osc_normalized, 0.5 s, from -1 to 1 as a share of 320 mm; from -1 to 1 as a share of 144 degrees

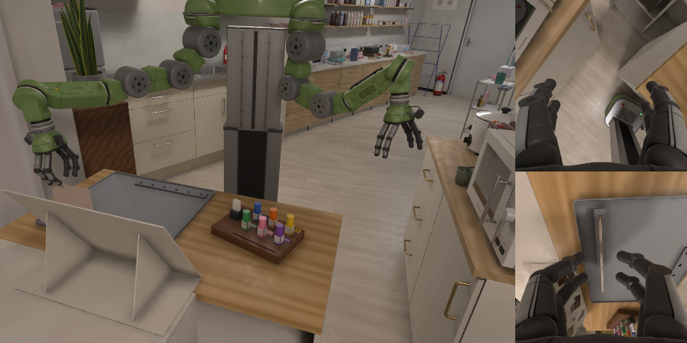R 545 -558 160, 4 17 -98, -97 26 0, 46, tips 18 -31 147, 18 31 147, -18 31 146, -18 -30 147. L 391 508 254, 15 15 -98, 46 -89 -6, 126, tips 18 74 147, 18 -74 147, -18 -74 147, -18 74 147. Base. Camera 1490 83 672, -90 -3 -43, -5 100 4

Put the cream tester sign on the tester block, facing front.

[0.004, 0.005, -0.100, -0.002, -0.002, 0.004, 0.54, 0.000, 0.026, -0.005, 0.000, -0.033, -0.006, 0.000, -0.034, -0.006, 0.000, 0.033, -0.006, 0.000, 0.000, 0.000, 0.000, 0.000, 0.000, -1.00, 0.000, 0.000, 0.000, 0.000, 0.000, 0.000, 0.000, 0.000, 0.000, 0.000, 0.000, 0.000, 0.000, 0.000, 0.000]
